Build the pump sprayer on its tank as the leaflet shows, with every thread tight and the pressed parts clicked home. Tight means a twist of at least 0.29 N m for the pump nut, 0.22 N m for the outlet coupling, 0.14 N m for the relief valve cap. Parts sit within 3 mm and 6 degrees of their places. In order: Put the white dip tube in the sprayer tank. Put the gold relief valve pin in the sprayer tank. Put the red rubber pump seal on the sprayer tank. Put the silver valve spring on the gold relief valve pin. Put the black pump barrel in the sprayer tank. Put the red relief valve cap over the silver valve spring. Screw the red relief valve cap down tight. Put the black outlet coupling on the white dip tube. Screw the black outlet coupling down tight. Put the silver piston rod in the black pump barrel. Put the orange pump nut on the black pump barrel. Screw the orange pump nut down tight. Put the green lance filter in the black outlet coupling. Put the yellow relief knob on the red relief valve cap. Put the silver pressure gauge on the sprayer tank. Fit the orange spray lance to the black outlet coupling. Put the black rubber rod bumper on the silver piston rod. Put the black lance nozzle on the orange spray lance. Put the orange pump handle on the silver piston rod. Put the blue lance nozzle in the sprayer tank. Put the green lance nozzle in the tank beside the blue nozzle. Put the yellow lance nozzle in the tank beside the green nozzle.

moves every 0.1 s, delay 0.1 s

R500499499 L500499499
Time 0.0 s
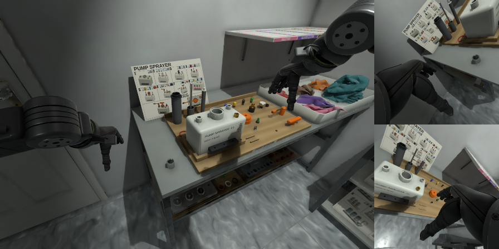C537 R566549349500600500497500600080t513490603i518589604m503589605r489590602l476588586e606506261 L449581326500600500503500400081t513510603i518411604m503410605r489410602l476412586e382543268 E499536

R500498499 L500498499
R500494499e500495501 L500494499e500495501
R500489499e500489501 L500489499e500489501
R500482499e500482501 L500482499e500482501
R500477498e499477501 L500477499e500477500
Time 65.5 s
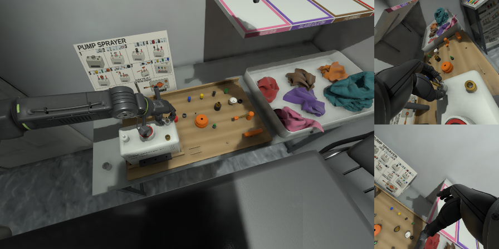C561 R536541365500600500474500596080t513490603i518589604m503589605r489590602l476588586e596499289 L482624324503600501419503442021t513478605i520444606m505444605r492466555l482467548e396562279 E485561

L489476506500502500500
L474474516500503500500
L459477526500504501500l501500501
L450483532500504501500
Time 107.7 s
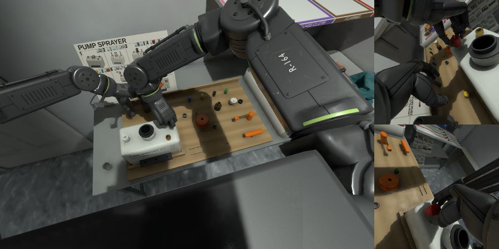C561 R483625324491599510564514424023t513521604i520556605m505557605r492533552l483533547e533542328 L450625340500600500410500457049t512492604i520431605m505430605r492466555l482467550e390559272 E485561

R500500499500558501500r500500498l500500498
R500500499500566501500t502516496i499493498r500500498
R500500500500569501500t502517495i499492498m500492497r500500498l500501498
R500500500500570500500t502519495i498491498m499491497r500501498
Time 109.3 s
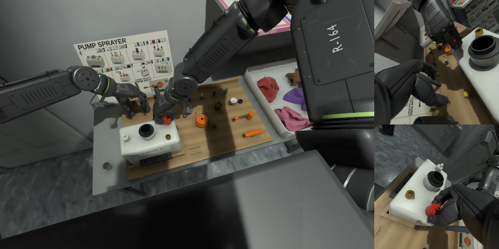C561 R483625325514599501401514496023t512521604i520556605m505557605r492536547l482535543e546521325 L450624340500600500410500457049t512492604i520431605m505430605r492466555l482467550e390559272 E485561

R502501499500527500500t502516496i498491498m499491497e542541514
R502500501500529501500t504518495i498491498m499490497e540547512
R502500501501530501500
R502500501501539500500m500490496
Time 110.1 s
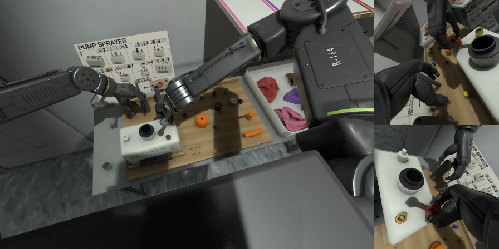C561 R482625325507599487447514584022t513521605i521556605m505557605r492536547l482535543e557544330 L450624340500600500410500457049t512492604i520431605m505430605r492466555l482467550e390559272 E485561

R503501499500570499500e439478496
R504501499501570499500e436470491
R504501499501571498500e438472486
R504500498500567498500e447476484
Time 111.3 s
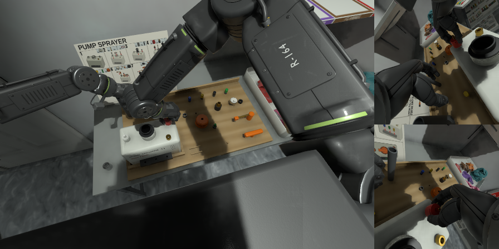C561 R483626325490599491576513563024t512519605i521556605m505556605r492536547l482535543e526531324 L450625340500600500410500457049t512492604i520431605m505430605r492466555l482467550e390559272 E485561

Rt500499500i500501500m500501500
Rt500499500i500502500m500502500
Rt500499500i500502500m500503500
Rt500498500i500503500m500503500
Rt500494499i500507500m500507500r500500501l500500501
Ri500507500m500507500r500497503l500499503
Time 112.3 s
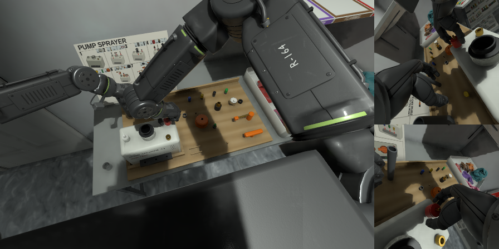C561 R483626325490599491576514564040t512513605i520566605m505565605r492534551l482533547e526531324 L450625340500600500410500457049t512492604i520431605m505430605r492466555l482467550e390559272 E485561

R501499500500471500500
R501499500500454500500r500501503l500500501
R500498499500442500500r500500502e528499508
R500498499500436500500l500499501e545512514
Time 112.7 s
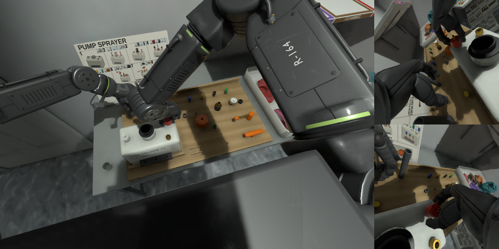C561 R483626325494599487546514588040t512513605i520566605m505565605r492535554l482533549e530529324 L450625340500600500410500457049t512492604i520431605m505430605r492466555l482467550e390559272 E485561

R500498499500434501500e552515514
R500499499500434501500e554514511
R500498499500434501500e553513507
R500499498500434501500e551515504
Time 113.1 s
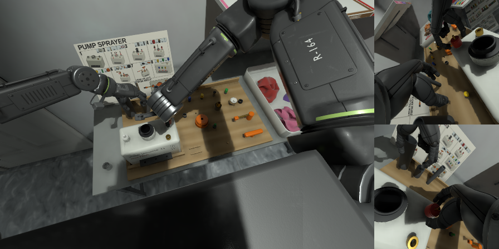C561 R483626325505599486469515594040t512513605i520566605m505565605r492534555l482533550e547534328 L450624340500600500410500457049t512492604i520431605m505430605r492466555l482467550e389559272 E485561

R500499498500434501500e544515501
R500500499500433501500e538514500
R500500498499435501500e521504499
R500499499499441501500
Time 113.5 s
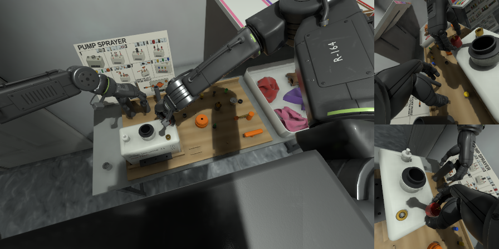C561 R483626324515599495407516533040t512513605i520566605m505565605r492534555l482533550e560538329 L450625340500600500410500457049t512492604i520431605m505430605r492466555l482467550e389559272 E485561

R499498500500448502500e500500500
R498498500500449502500e509526502
R499499498499444501500
R502499497499438501500
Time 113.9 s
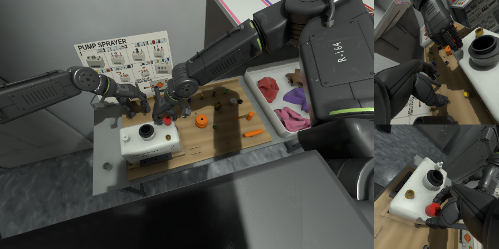C561 R483626325515599504404516479040t512513605i520566605m505565605r492534555l482533550e562543329 L450625340500600500410500457049t512492604i520431605m505430605r492466555l482467550e390559272 E485561

R502499497499434501500
R502500497499433501500e473527503
R501500497499433500500e465513502
R501500498499433500500e456498501 Le501502501
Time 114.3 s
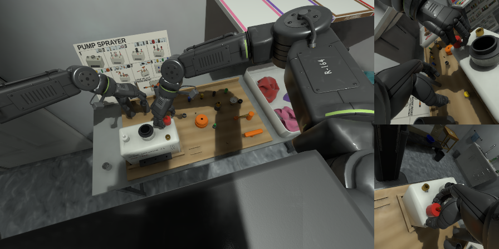C561 R483626324508599512447514416040t512513605i520566605m505565605r492534555l482533550e556553330 L450625340500600500410500457049t512492604i520431605m505430605r492466555l482467550e389559272 E485561

R501501498500433500500e448482499 Le501503501
R502501499501435500500e448475496
R502499500501441500500e453476494
R502500501501453499500e463482493
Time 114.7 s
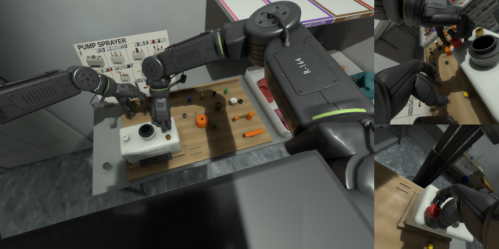C561 R483625324496599513523514404040t512513605i520566605m505565605r492534555l482533550e540545329 L450624340500600500410500457049t512492604i520431605m505430605r492466555l482467550e389559272 E485561

R502499501501472499500
hold
hold
hold
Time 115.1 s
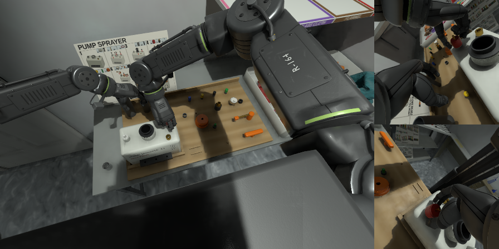C561 R483626324492599511553514416040t512513605i520566605m505565605r492534555l482533550e535543328 L450624340500600500410500457049t512492604i520431605m505430605r492466555l482467550e390559272 E485561

hold
hold
Rt500503500i500498500m500498500
Rt500506500i500495500m500495500
R501499499
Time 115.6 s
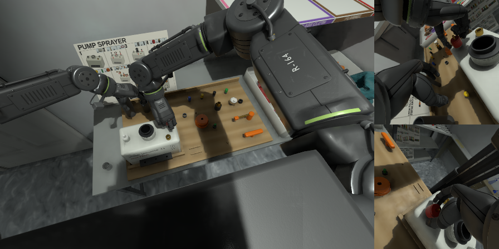C561 R483626325492599512553514416036t512515605i520564605m505563605r492534555l482533550e535543328 L450624340500600500410500457049t512492604i520431605m505430605r492466555l482467550e390559272 E485561

Rt500506500i500495500m500495500
Rt500505500i500495500m500495500
Rt500500499i500495500m500495500
Ri500495500m500495500
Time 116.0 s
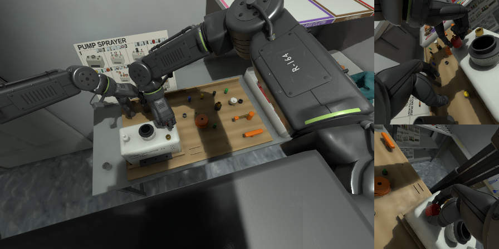C561 R483626324492599512553514416027t512518605i520558605m505558606r492534555l482533550e535543328 L450624340500600500410500457049t512492604i520431605m505430605r492466555l482467550e390559272 E485561

Rt500504499i500499500m500499499
R501499500t501513498i499497499m500497498r500500499l500500499
R501499500t502520495i499495498m500495497r500500497l501500498
Rt502521494i499492497m500492497
Rt502519495l501500498
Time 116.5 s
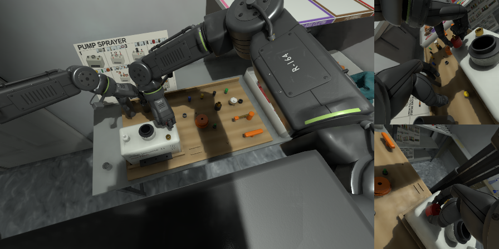C561 R483626325492599512553514416023t512521604i520557605m505557605r492534553l483533548e535543328 L450624340500600500410500457049t512492604i520431605m505430605r492466555l482467550e390559272 E485561

R502499498500502500500t502518495m500491497r499500498l500500498
R502499498500512500500i499492498r499500498l500500498
R501499498500525500500r500500498l500500498e510500502
R501499498500543500500
R500500499500557500500t503518495r500500498l500500498
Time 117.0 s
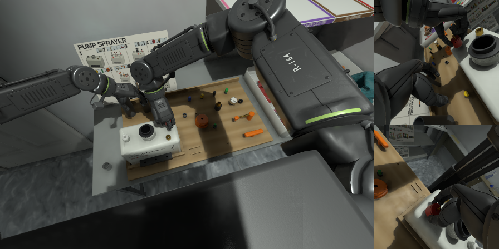C561 R483626324495599513537514408023t512521604i520557605m506557605r492534551l482533546e538543329 L450624340500600500410500457049t512492604i520431605m505430605r492466555l482467550e390559272 E485561

R500500499500566500500
R500500500500569500500
R500500500500569501500r500501498l500501499
R500500501500569501500
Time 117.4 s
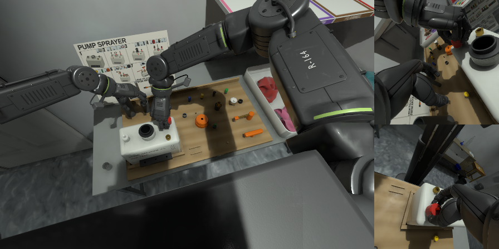C561 R482626324506599513462515409023t512521604i521557605m506557605r492534549l482533545e550542330 L450624340500600500410500457049t512492604i520431605m505430605r492466555l482467550e389559272 E485561

R501500502501569501500e525479496
R501499502500567501500e508469494
R500499500500554501500
R500499500500539501500i498491498r500501499l500501499e472457489
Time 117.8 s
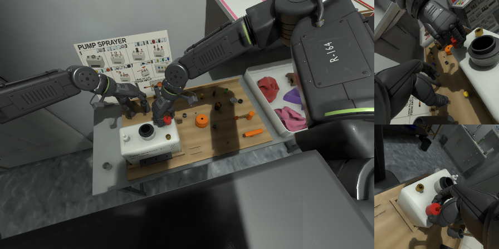C561 R482626325514599505407515466023t513522604i521558605m506558605r492535548l482534544e554531328 L450624340500600500410500457049t512492604i520431605m505430605r492466555l482467550e389559272 E485561

R501499500500527501500e467463488
R501500499500522500500e483481493
R502500498499521500500
R501500498500521500500
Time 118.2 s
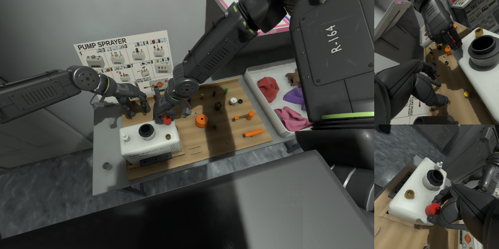C561 R483626325515599500401515499023t513522604i520558605m506557605r492536547l482535543e549523326 L450624340500600500410500457049t512492604i520431605m505430605r492466555l482467550e390560272 E485561

R501500499500526500500e536540511
R502500500500541500500e536552510
R502500501500556500500
R502500501501566500500
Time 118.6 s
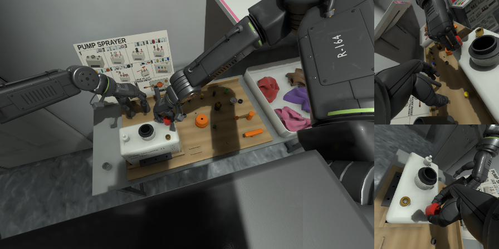C561 R482626325514599494408515536023t513522604i520558605m505558605r492536547l482535543e560538329 L450624340500600500410500457049t512492604i520431605m505430605r492466555l482467550e389559272 E485561

R502500501501570500500e484527505
R502500500501570500500e463508503
R502500499500570500500e445483499
R502500499501569499500e439475495
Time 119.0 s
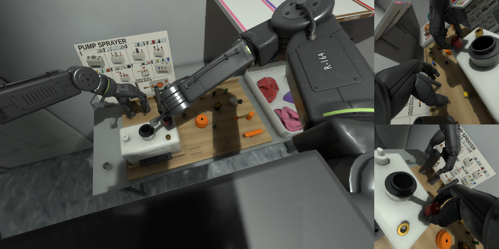C561 R482627325503599485475515596023t513521604i520557605m506557605r492536547l482535543e551544330 L450625340500600500410500457049t512492604i520431605m505430605r492466555l482467550e389560272 E485561

R503500499501568498500e439470490
R503500499500563498500e444474486
R503500499500552499500e454477485
R502500499500533499500
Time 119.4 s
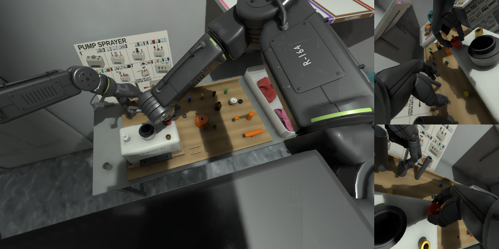C561 R483626325493599487548515587023t513521604i520557605m506557605r492536547l482535543e532534326 L450625340500600500410500457049t512492604i520431605m505430605r492466555l482467550e390559272 E485561

hold
hold
hold
hold
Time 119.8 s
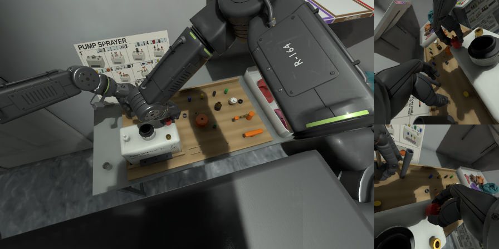C561 R483626325492599489559514580023t512521604i520557605m506557605r492536547l482535543e529532325 L450625340500600500410500457049t512492604i520431605m505430605r492466555l482467550e390559272 E485561

Rt502512497i499495498m500495498
R502499499t500503500i500499500m500499500
Rt500499500i500501500m500501500
Rt500499500i500501500m500502500
Rt500499500i500502500m500502500
Rt500498500i500503500m500503500
Rt500493499i500507500m500507500r500500501l500500501
Rt500494499r500499505l501498502
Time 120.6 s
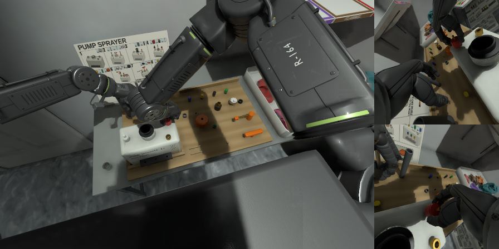C561 R483626325492599488559514580030t512518605i520560605m506560605r492536547l482535543e529532325 L450625340500600500410500457049t512492604i520431605m505430605r492466555l482467550e390559272 E485561

Rt500496500r500499504l500499504
Rl500499503
R501499500500497500500r500498503
R501499500501486500500r500498503l500500501
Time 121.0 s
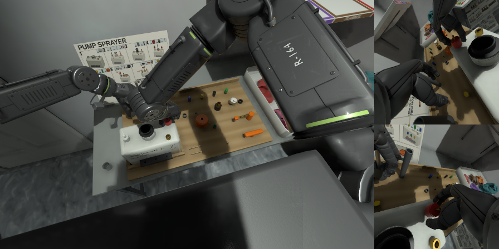C561 R483626325492599488559514580040t512512604i520566605m506565605r492535551l482533546e529532325 L450625340500600500410500457049t512492604i520431605m505430605r492466555l482467550e390559272 E485561

R501499500501471500500l500500501e505491499
R500499499502454500500e517494503
R500499498502442500500r500501502l501500503e534505509
R500499498502436500500e549517513
